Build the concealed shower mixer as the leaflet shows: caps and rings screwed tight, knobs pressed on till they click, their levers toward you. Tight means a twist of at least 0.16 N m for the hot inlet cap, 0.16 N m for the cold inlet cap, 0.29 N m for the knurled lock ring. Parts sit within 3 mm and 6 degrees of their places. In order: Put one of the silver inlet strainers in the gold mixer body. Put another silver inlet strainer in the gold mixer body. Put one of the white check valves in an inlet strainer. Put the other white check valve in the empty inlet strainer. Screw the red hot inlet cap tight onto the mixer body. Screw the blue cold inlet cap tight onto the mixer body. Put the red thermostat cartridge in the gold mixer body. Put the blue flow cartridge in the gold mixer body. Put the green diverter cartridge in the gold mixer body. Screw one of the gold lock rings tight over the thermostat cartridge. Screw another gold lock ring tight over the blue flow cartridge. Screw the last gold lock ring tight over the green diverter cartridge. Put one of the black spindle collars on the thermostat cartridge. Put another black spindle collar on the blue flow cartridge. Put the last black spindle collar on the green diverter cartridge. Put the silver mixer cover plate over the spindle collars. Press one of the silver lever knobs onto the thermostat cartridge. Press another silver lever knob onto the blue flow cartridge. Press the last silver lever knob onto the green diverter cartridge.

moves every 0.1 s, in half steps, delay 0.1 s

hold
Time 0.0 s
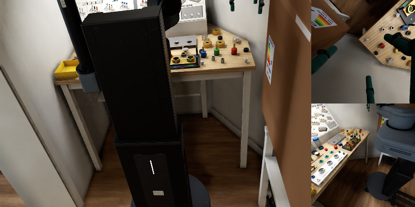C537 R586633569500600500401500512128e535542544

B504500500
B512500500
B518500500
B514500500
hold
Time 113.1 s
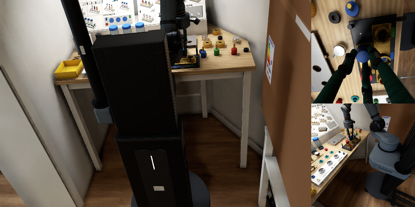C537 R510692610500600500546500411034e501578567

hold
R498502501500526500500
R498502501500554500500
R498504501500584500500
R498504501500606500500
R498506501500616500500
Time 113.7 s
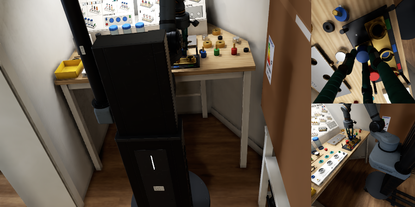C537 R510692610500600500501500400034e500578568

R498506501500620500500
R498506501500622500500
R498506501501620502500
R498506501501620502500
R498506501500620500500
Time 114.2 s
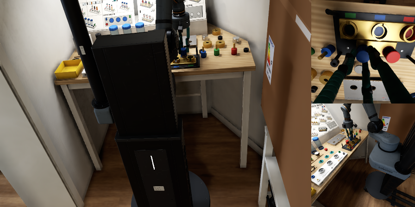C537 R510692610500600500411500455034e497577569

R498506501500620500500
R498506501501620502500
R498506501501620502500
R498506501500620500500
R498506501500620500500
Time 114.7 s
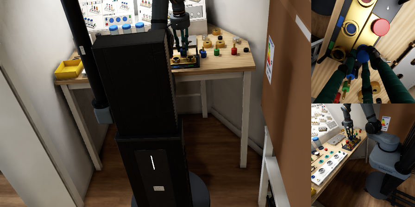C537 R510692610500600500421500561034e494577571

R497506499500620500500
R498504501500620500500
R496504501500620500500
R497504502500620500500
R497506502500622500500
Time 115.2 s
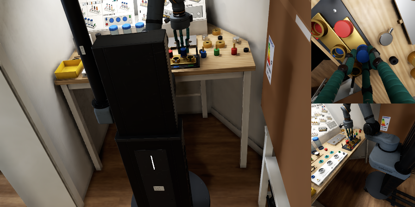C537 R510692610500600500520500598034e491578572

R498506501502620499500
R498506501500620500500
R498506501500620500500
R498506501500616500500
R498506501500596500500
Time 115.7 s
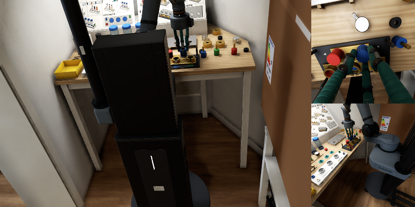C537 R510692610500600500597500525034e488579573

R498506501500568500514
R498506501500538500508
R498504501
hold
R502498499500494500500
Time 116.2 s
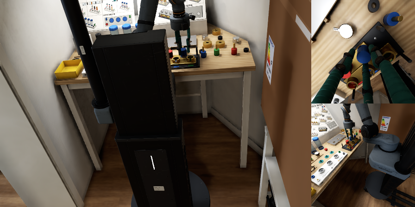C537 R510693610500600500598500482042e487579573

R500498500500466500500
R500496500500432500500
R500498500500404500500
R502500499500388500500
R500500500500382500500
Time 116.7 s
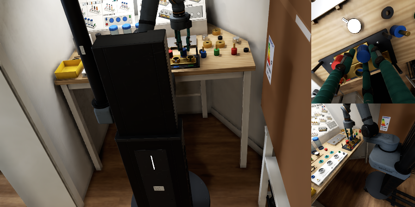C537 R510693610500600500592500538042e488578573

R500500500500382500500
R500500500500382500500
R500500500499382503500
R500500500499382503500
R502500499500382500500
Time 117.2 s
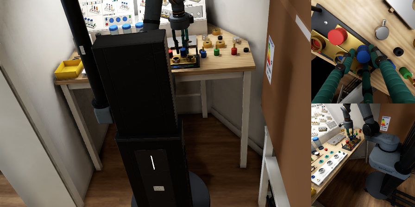C537 R510692610500600500506500600042e491577572

R502500499500382500500
R500500500500380500500
R500500500501380502500
R500500500499382503500
R500502500498382501500
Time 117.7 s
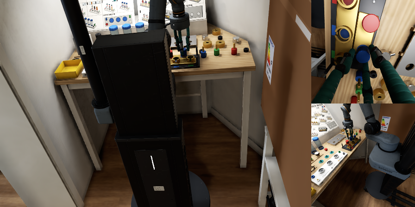C537 R510692610500600500413500549042e495577570

R500502500500382500500
R500500500500380500500
R500498500500380500500
R500500500500382500500
R500500500498386501500
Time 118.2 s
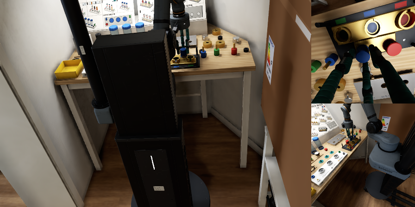C537 R510692610501600500418501443042e497577569

R500500500498396501500
R500500500501416502488
R500500500501452502500
R502500499500484500500
R500500500
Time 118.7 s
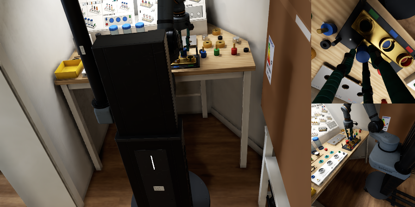C537 R510692610500600500477500403035e499578568

hold
hold
R500500500500536500500
R497500499500574500500
R497498499500600500500
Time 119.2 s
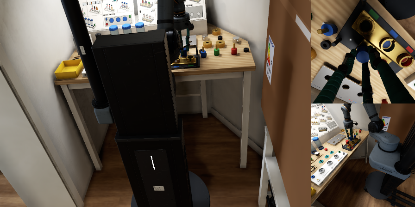C537 R510693610500600500459500409035e498578569

R497498499500612500500
R497500499500618500500
R497500499500618500500
R497500499500620500500
R498500501500620500500
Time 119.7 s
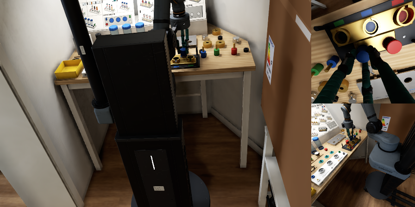C537 R510693610500600500400500502035e496577570

R498500501500618500500
R500500500500620500500
R499500498500620500500
R499500498500620500500
R499500498500620500500
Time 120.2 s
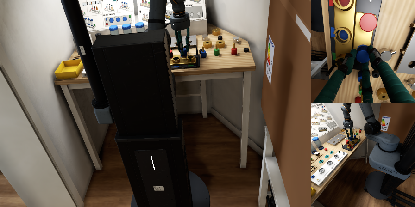C537 R510693610500600500459500591035e492577571

R499498498500620500500
R498500501500618500500
R498500501500618500500
R498500501500618500500
R498500501500620500500
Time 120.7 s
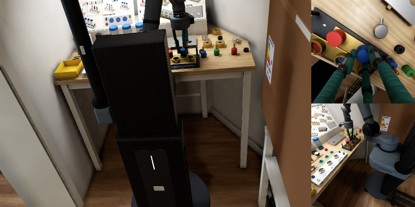C537 R510693610500600500555500584035e489578573

R498500501500620500500
R498500501500616500500
R498500501500604500500
R497500499500586500515e497500499
R497500499500552500508
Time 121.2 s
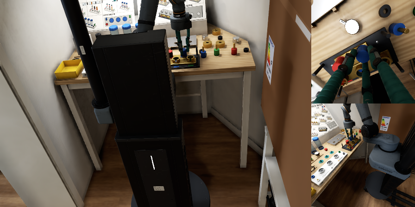C537 R510693610500600500599500487035e487579573

hold
R500498500500502500500
R501500502500494500500
R503500501500466500500
R502500499500432500500
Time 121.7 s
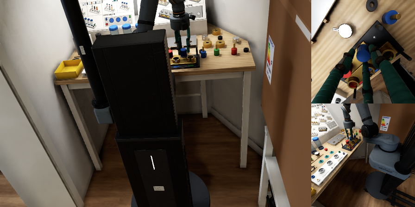C537 R510693610500600500599500489043e487579573

R500500500500406500500
R500500500500390500500
R500500500500382500500
R500500500500380500500
R500500500500380500500
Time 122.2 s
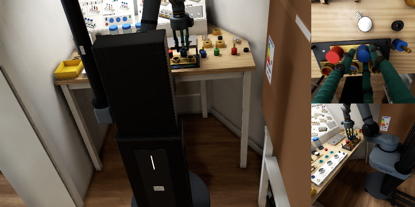C537 R510693610500600500570500571043e489578572

R500500500500382500500
R502500499499382503500
R502500499499382503500
R501500502500382500500
R498500501500380500500
